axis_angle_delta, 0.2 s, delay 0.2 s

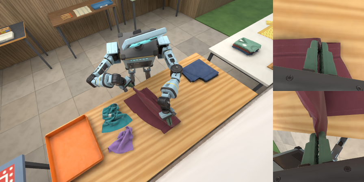R 431 -102 989, -25 49 -84, 37 -75 -55, 4. L 778 168 895, 52 21 -83, 31 -95 -5, 6. Base. Camera 1105 -50 1874, -57 -1 -82, 9 99 -8

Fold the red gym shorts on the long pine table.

right position: 1.5 -3.4 -4.1; rotation: 0.66 0.63 -0.41 1.2; gripper: 0.0
left position: 0.6 -1.1 -1.7; rotation: 0.95 -0.05 0.32 2.3; gripper: 0.7
base: 0.0 0.0 0.0
